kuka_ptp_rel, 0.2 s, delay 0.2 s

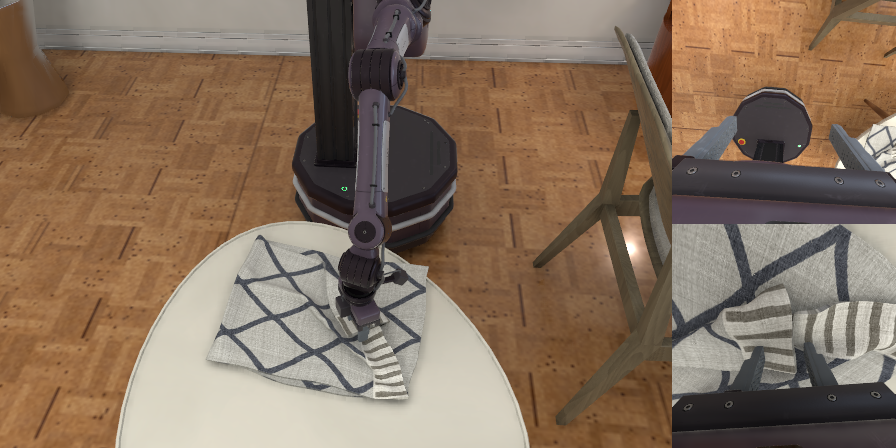R joints 42 103 -124 60 -14 42 -134, 11 -753 387, -4 6 -100, 47 -88 -7, 46. L joints 168 -1 -123 91 -48 77 -171, 372 -49 875, 0 0 -100, 0 -100 0, 110. Torso joints 332. Camera 87 -1522 1489, -10 69 -71, 99 11 -3

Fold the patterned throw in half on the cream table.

R: PTP_REL {A1 0.05, A2 -0.25, A3 -0.22, A4 -0.46, A5 0.10, A6 0.60, A7 0.14}
R: GRIP(2.4)
